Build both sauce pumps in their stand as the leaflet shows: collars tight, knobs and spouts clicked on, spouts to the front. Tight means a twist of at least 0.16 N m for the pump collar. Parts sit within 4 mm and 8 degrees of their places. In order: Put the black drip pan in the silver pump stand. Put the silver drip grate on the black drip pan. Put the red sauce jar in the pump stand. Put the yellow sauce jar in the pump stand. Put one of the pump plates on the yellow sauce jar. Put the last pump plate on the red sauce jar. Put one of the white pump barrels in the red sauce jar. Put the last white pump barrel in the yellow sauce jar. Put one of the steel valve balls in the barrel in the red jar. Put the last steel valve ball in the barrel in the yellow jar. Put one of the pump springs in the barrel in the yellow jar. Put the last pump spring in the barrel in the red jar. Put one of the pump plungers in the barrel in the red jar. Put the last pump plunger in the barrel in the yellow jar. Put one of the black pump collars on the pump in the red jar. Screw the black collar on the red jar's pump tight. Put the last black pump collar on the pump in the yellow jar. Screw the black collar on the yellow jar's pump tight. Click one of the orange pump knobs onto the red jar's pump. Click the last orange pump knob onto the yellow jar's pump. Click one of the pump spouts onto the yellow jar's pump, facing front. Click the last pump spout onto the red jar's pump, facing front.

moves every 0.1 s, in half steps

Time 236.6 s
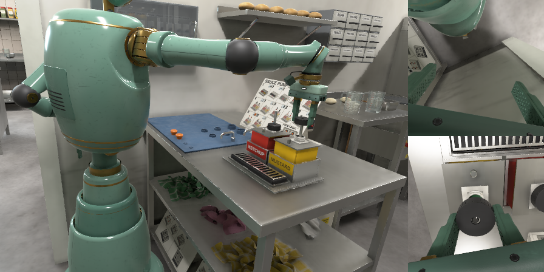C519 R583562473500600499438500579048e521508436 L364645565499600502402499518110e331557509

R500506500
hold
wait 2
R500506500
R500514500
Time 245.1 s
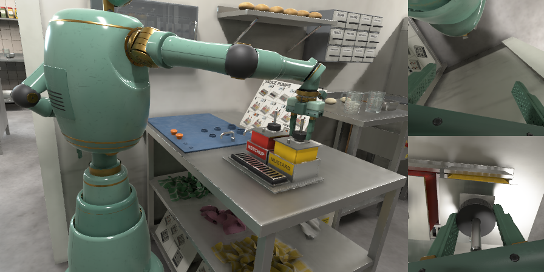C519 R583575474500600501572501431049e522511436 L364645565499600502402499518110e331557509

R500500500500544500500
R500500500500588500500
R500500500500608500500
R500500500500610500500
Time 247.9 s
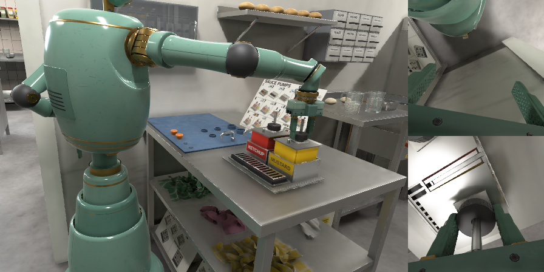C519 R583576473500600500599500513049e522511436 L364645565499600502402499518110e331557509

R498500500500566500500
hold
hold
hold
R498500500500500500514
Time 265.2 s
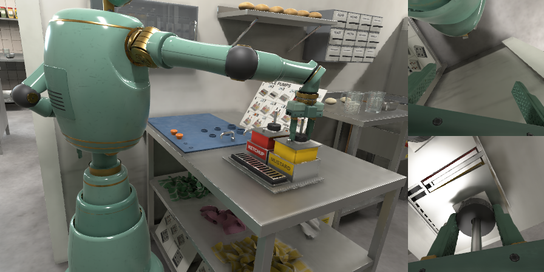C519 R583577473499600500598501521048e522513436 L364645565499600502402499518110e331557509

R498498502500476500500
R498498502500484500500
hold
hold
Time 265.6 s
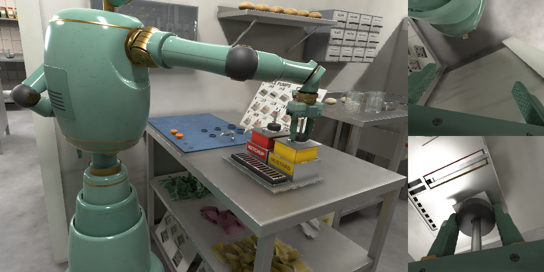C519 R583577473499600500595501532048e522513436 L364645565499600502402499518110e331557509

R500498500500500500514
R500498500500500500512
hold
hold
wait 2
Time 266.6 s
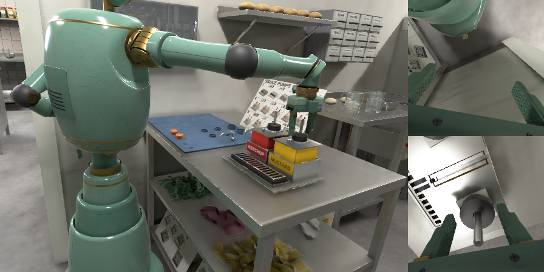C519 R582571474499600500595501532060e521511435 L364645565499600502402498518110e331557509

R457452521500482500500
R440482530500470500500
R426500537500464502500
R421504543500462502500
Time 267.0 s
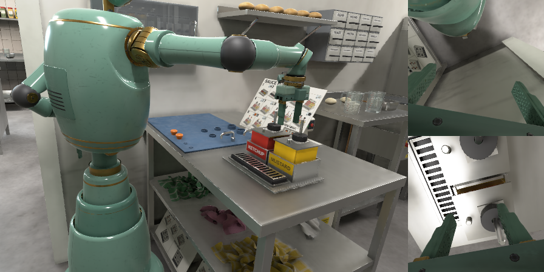C519 R571565479500600500587500549060e518506430 L364645565499600502402498518110e331557509

R419506548500462502500
R419510550500462502500
R419510552500462502500
R419510552500462502503
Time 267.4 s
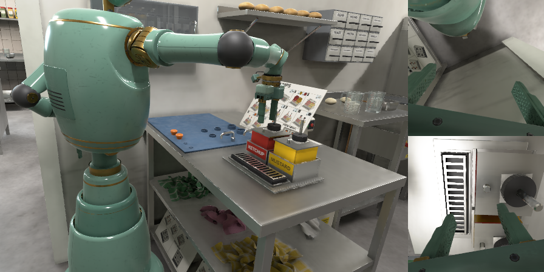C519 R554566489500600499571501571060e516504429 L364645565499600502402499518110e331557509

R419510552502462502500
R419510552502462502496
R419512554500462502500
R420514556500462502500
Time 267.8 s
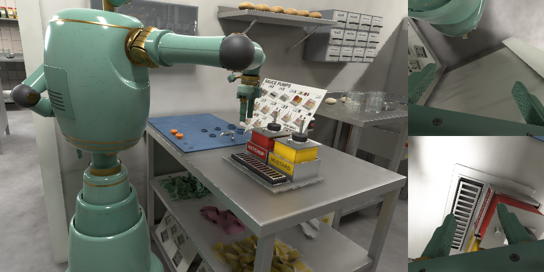C519 R540568498500600500552500586059e518507431 L364645565499600502402499518110e331557509

R422516557500464500500
R424518557500464500500
R426520557500462502500e528544552
R426520559500462502503
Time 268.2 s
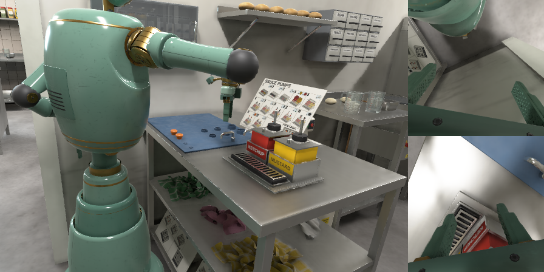C519 R523572510500600499527501596059e523516440 L364645565499600502402499518110e331557509

R428522563502464500500
R430526563502464500495
R432528561500462502500
R432528561500462502500
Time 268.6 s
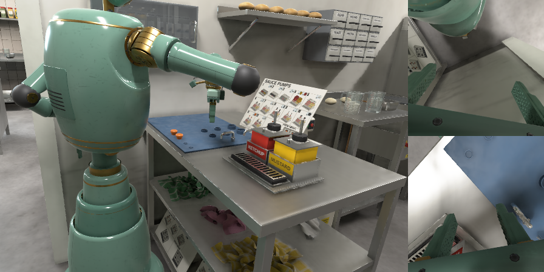C519 R508577523500600500500500600057e528527456 L364645565499600502402499518110e331557509

R432526563500464500500
R432526563502464500500
R432526565502462500500
R432528565500462500500e482548593
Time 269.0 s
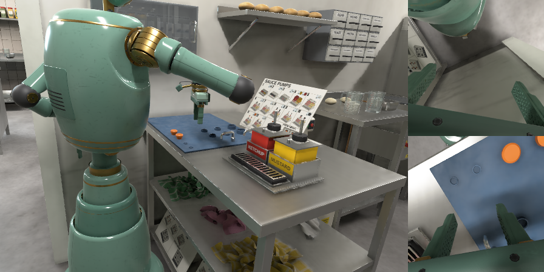C519 R493584538500600499470500595057e528537476 L364645565499600502402498518110e331557509

R432530567500464500500e472550594
R430532567500464502500e466548589
R432534565502462500500e460544583
R434534565502462500500e453542577
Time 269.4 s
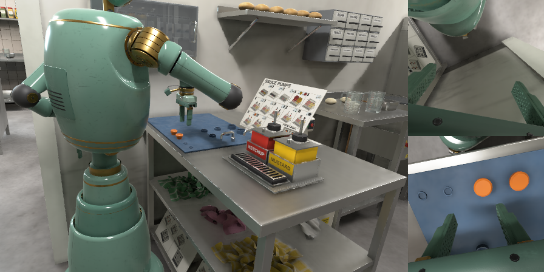C519 R478590552500600499445501583057e521546495 L364645565499600502402498518110e331557509

R440532562502466500500e450538568
R448532556502470500503e452534555
R461524545502476502500e461526541
R474516532502484502497e472518528
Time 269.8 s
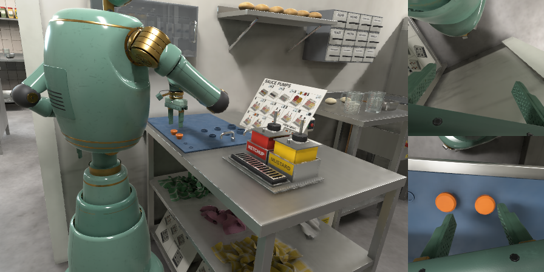C519 R467597563500600499428501569060e511553508 L364645565499600502402499518110e331557509

R487508517502492500500e485510513
hold
R500500500500500500500
hold
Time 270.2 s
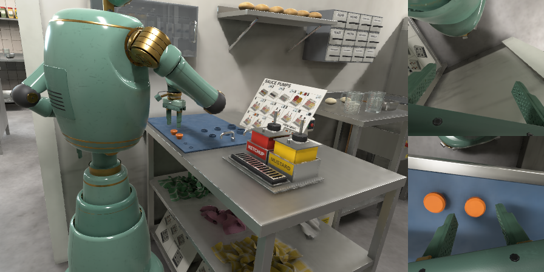C519 R466598566500600499425500566056e509554510 L364645565499600502402499518110e331557509

hold
hold
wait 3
R502500500
hold
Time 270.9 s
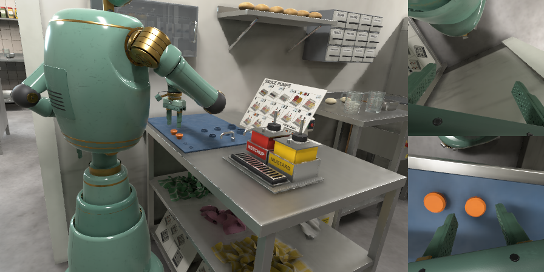C519 R466598566500600499425500567056e509554509 L364645565499600502402499518110e331557509

hold
hold
R498508498
R498518498
R500530498
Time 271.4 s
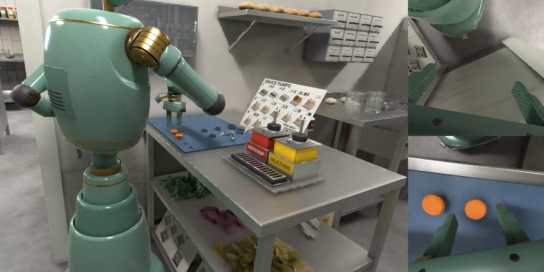C519 R466601565500600499425501567056e509555509 L364645565499600502402499518110e331557509

R502538500
R502534500
R500522500
R500510500
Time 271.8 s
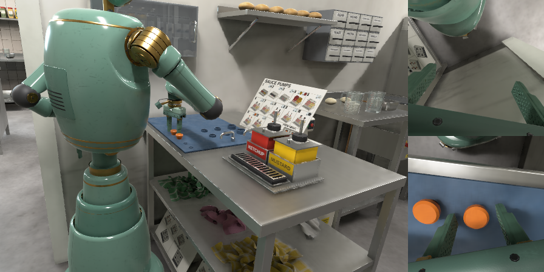C519 R466607565500600499425501567056e506559506 L364645565499600502402499518110e331557509

hold
hold
R500498500500500500460
R500498500500500500460
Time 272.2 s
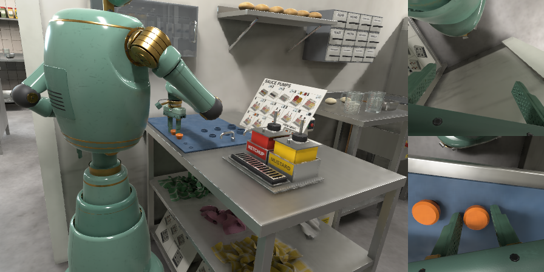C519 R466607565500600499425500566041e506559506 L364645565499600502402499518110e331557509

R500500500500500500460
hold
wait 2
R500484500e502496502
R504466498e512486505
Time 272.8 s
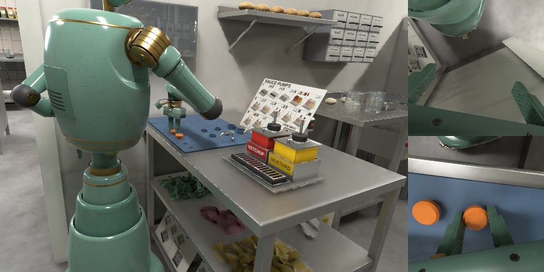C519 R466606565500600499425500567032e506559506 L364645565499600502402499518110e331557509

R525446484e534468494
R550436469
R571436455
R585446448
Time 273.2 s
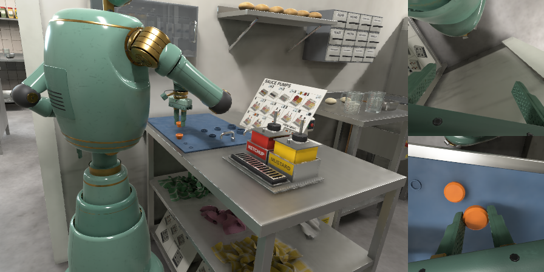C519 R475594560500600500425500567032e516551501 L364645565499600502402499518110e331557509

R590452444e551458422
R592452444e543460419
R592454444e534458417
R593454446e529454420
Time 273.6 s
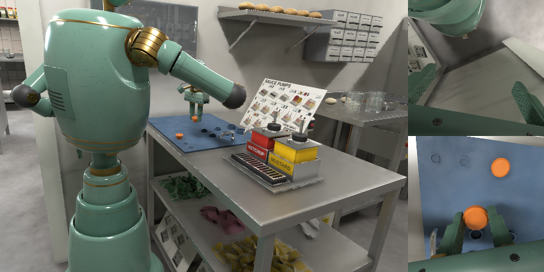C519 R492585550500600500425500566032e525542485 L364645565499600502402499518110e331557509

R592454444e523454420
R592452444e517454421
R590452444
R590452444
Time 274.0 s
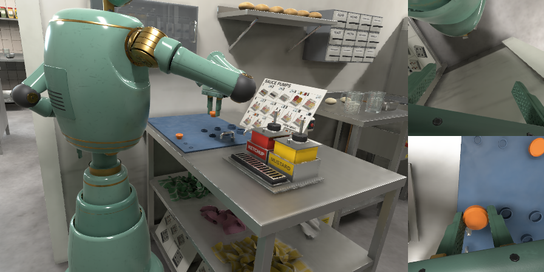C519 R511575539500600500425500566032e529532468 L364645565499600502402499518110e331557509

R590454444
R591456446
R593456448
R593454448e493474458
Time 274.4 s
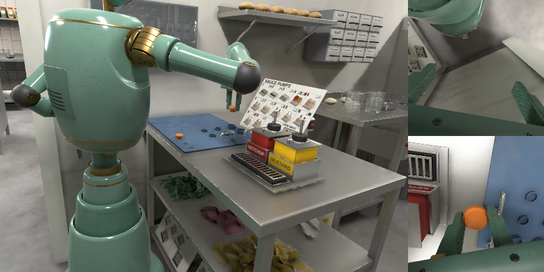C519 R533565526499600499425500566032e529523455 L364645565499600502402499518110e331557509

R593452446
R590454444
R591454446
R593454446
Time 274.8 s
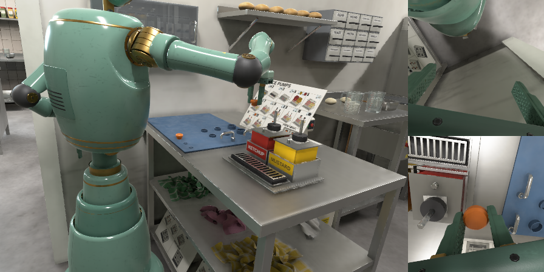C519 R552555514499600500425500566032e528518449 L364645565499600502402499518110e331557509

R591464446
R581476448
R554502466
R527522484
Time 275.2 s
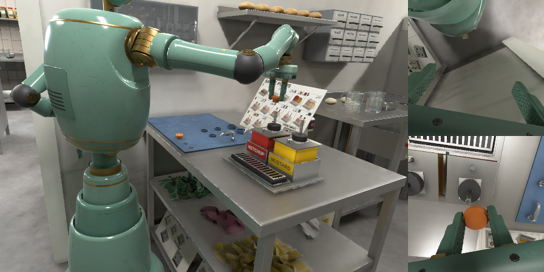C519 R567550505499600500425499566032e528516449 L364645565499600502402499518110e331557509

R508522495
hold
hold
hold
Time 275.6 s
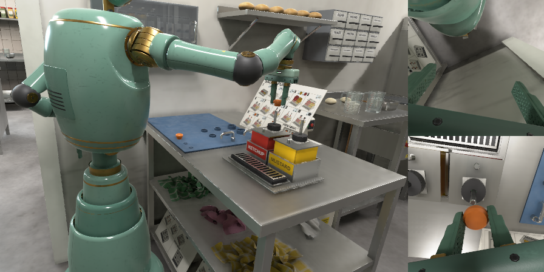C519 R569553504500600499425500566032e527517449 L364645565499600502402499518110e331557509

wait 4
R498504496
R495510492
R495514488
R493516490
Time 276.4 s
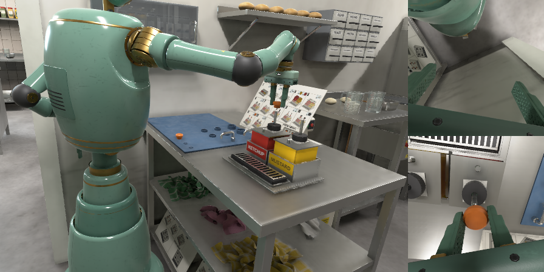C519 R569555502500600499425500567032e527517447 L364645565499600502402499518110e331557509

R496516494
R498516498
R498516500
R498516500
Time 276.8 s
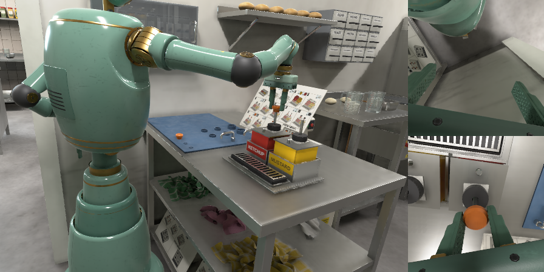C519 R568558502500600499425500567032e526518445 L364645565499600502402499518110e331557509

R498514500
R500514500
hold
hold
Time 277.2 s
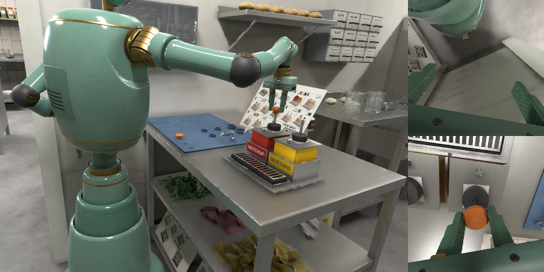C519 R568559502501600499425501567032e526518445 L364645565499600502402499518110e331557509

R500508500
R498504500
hold
hold
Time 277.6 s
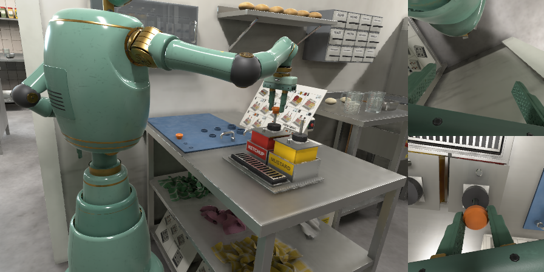C519 R568559502500600499425501567032e526518445 L364645565499600502402499518110e331557509

R500500500500500500500
hold
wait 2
R500500500500500500514
R500500500500500500512
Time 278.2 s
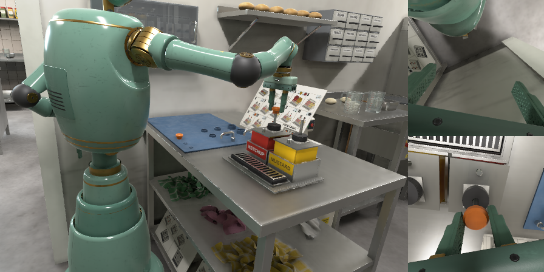C519 R568560502500600499425501567046e526518445 L364645565499600502402499518110e331557509

hold
hold
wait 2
R498488500
R496472502
